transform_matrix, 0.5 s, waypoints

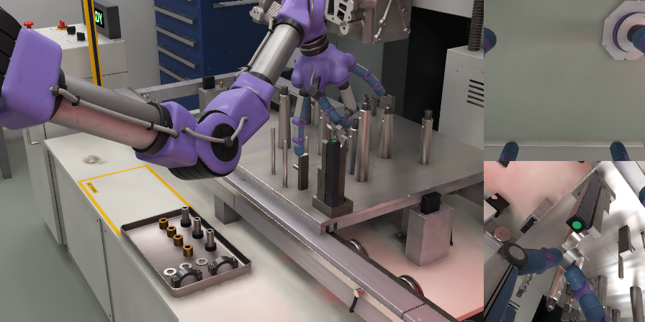R 735 -604 416, 28 -28 -92, 70 71 0, 12, tips 0 -17 178, 116 0 177, 0 14 179, -116 0 177. L 444 406 599, 0 0 -100, 0 -100 0, 195, tips 0 110 179, 110 0 179, 0 -110 179, -110 0 179. Camera -547 -744 888, 88 25 -41, 26 -96 -2
right matrix: -0.654 0.703 0.278 0.735 0.645 0.711 -0.279 -0.604 -0.394 -0.003 -0.919 0.416; gripper: 0.012; thumb: 0.000 -0.017 0.178; index: 0.116 0.000 0.177; middle: 0.000 0.014 0.179; ring: -0.116 0.000 0.177
left matrix: 1.000 0.000 0.000 0.444 0.000 -1.000 0.000 0.406 0.000 0.000 -1.000 0.599; gripper: 0.195; thumb: 0.000 0.110 0.179; index: 0.110 0.000 0.179; middle: 0.000 -0.110 0.179; ring: -0.110 0.000 0.179

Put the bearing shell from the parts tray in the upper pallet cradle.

right matrix: -0.660 0.697 0.281 0.735 0.639 0.717 -0.278 -0.604 -0.395 -0.004 -0.919 0.390; gripper: 0.000; thumb: 0.000 -0.011 0.175; index: 0.117 0.000 0.176; middle: 0.000 0.005 0.174; ring: -0.117 0.000 0.176
